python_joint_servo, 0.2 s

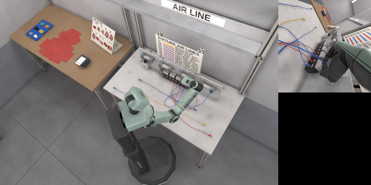R joints -17 31 99 52 -107 -88, 578 321 190, 33 33 -89, -55 83 11, 1, tips 22 41 129, 25 68 131, 8 54 75, -13 52 68. Torso joints 698. Base. Camera 40 -617 1925, 4 51 -86, 93 -33 -15
arm.servo_j([-0.293, 0.534, 1.726, 0.902, -1.864, -1.538])
arm.gripper.move(0.001)
arm.move_thumb(0.022, 0.041, 0.129)
arm.move_index(0.025, 0.068, 0.131)
arm.move_middle(0.008, 0.054, 0.075)
arm.move_ring(-0.013, 0.052, 0.068)
torso.move(0.698)
base.move(0.000, 0.000, 0.000)

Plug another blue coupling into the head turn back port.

arm.servo_j([-0.293, 0.533, 1.728, 0.901, -1.863, -1.538])
arm.gripper.move(0.000)
arm.move_thumb(0.023, 0.046, 0.126)
arm.move_index(0.026, 0.063, 0.128)
arm.move_ring(-0.013, 0.051, 0.068)
